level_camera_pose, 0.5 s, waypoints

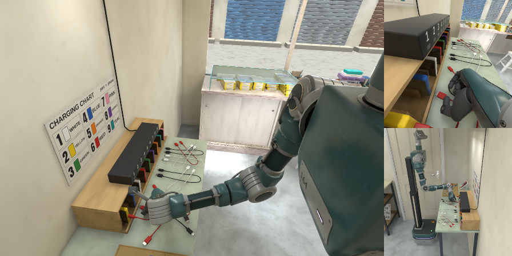R -154 713 537, -49 86 15, 30 0 95, 10, tips 17 29 106, 18 65 108, 6 43 74, -10 40 66, -21 39 59. Base. Camera 731, 2 54 84, 100 -3 0
R461678384451586515530500595010t500500500i500500500m500500500r500500500l500500500 B500500500

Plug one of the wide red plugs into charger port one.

R458683384453586520540500592013t500498500i499502500m500501499r500500499
